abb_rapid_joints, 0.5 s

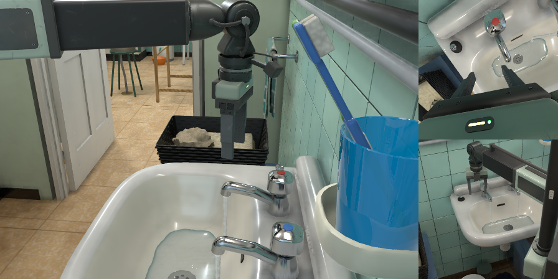R joints -66 191 0 -90 35, 335 651 172, -1 0 -100, 51 -86 0, 72. Torso joints 728. Camera 879 150 508, -72 57 -40, 62 78 0
MoveAbsJ [-66.3,191.2,0.3,-90.3,35.3], vmax, fine, tool0;
g_MoveTo 72.0;
Set_torso [728.0];

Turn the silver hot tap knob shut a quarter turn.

MoveAbsJ [-60.9,243.1,-0.1,-90.2,22.9], vmax, fine, tool0;
